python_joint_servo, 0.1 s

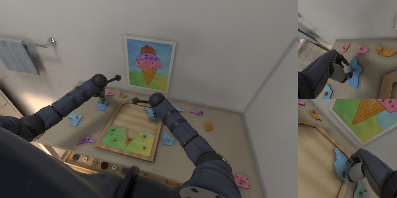R joints 39 21 -54 84 15 -69 43, 606 -97 35, 0 -6 -100, 100 10 0, 12, tips 15 27 124, 15 66 125, 7 43 75, -10 40 66, -21 39 59. L joints 34 16 -33 79 -5 -91 74, 620 241 47, 0 0 -100, -64 -76 0, 11, tips 16 -28 124, 15 -66 125, 6 -43 74, -10 -40 66, -21 -39 59. Torso joints 757. Base. Camera 62 -170 656, 71 16 -68, 25 -97 4
right.servo_j([0.684, 0.358, -0.943, 1.474, 0.264, -1.203, 0.759])
right.gripper.move(0.012)
right.move_thumb(0.015, 0.027, 0.124)
right.move_index(0.015, 0.066, 0.125)
right.move_middle(0.007, 0.043, 0.075)
right.move_ring(-0.010, 0.040, 0.066)
right.move_little(-0.021, 0.039, 0.059)
left.servo_j([0.599, 0.281, -0.575, 1.373, -0.094, -1.592, 1.288])
left.gripper.move(0.011)
left.move_thumb(0.016, -0.028, 0.124)
left.move_index(0.015, -0.066, 0.125)
left.move_middle(0.006, -0.043, 0.074)
left.move_ring(-0.010, -0.040, 0.066)
left.move_little(-0.021, -0.039, 0.059)
torso.move(0.757)
base.move(0.000, 0.000, 0.000)

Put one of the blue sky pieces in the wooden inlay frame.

right.gripper.move(0.006)
right.move_thumb(0.015, 0.031, 0.124)
right.move_index(0.015, 0.062, 0.125)
right.move_middle(0.006, 0.043, 0.074)
right.move_ring(-0.010, 0.041, 0.066)
left.move_thumb(0.016, -0.028, 0.125)
left.move_ring(-0.010, -0.040, 0.065)
